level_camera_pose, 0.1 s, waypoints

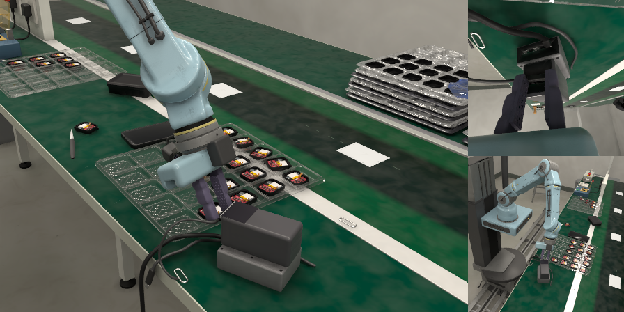R -8 410 629, 34 89 -29, 60 3 80, 22. Camera 484, 1 47 88, 100 -2 0
R498602407534589471560503580022

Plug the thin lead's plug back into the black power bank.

R498602406534591476551503586012
